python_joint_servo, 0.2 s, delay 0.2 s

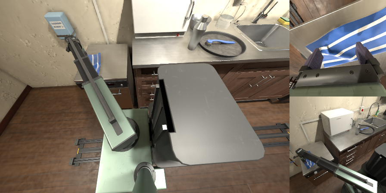R joints 59 184 184 1 -90 -52, 446 -658 781, 1 1 -100, -12 -99 -1, 93. Torso joints 494. Base. Camera -50 102 1359, -3 -52 -85, -100 7 0
arm.servo_j([1.031, 0.184, 0.184, 0.010, -1.573, -0.907])
arm.gripper.move(0.093)
torso.move(0.494)
base.move(0.000, 0.000, 0.000)

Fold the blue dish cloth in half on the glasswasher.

arm.servo_j([1.027, 0.175, 0.175, 0.010, -1.578, -0.874])
arm.gripper.move(0.038)
